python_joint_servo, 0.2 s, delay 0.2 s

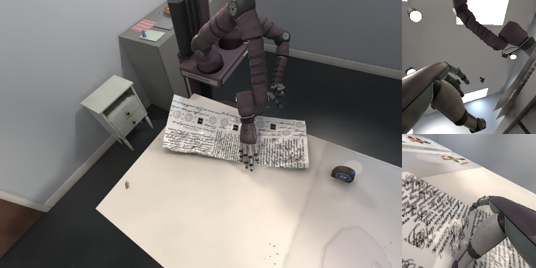R joints -12 42 -46 113 40 -15 15, 537 -496 902, 31 6 -95, 32 -94 5, 114, tips 18 -44 127, 22 118 138, 4 171 116, -18 161 111, -41 136 96. L joints 30 106 31 85 91 86 144, 531 -154 912, 78 -62 6, 10 3 -99, 58, tips 15 9 140, 15 -94 141, 7 -35 80, -9 -32 70, -22 -31 62. Torso joints 595. Camera 664 -994 1754, -40 42 -81, 83 54 -13
right.servo_j([-0.218, 0.736, -0.811, 1.967, 0.706, -0.268, 0.264])
right.gripper.move(0.114)
right.move_thumb(0.018, -0.044, 0.127)
right.move_index(0.022, 0.118, 0.138)
right.move_middle(0.004, 0.171, 0.116)
right.move_ring(-0.018, 0.161, 0.111)
right.move_little(-0.041, 0.136, 0.096)
left.servo_j([0.517, 1.850, 0.546, 1.490, 1.583, 1.496, 2.505])
left.gripper.move(0.058)
left.move_thumb(0.015, 0.009, 0.140)
left.move_index(0.015, -0.094, 0.141)
left.move_middle(0.007, -0.035, 0.080)
left.move_ring(-0.009, -0.032, 0.070)
left.move_little(-0.022, -0.031, 0.062)
torso.move(0.595)

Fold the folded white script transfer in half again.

right.servo_j([-0.239, 0.750, -0.814, 1.977, 0.726, -0.277, 0.267])
right.move_thumb(0.017, -0.043, 0.127)
right.move_index(0.022, 0.115, 0.139)
left.servo_j([0.425, 1.903, 0.612, 1.339, 1.625, 1.443, 2.567])
left.gripper.move(0.065)
left.move_thumb(0.015, 0.013, 0.139)
left.move_index(0.015, -0.098, 0.141)
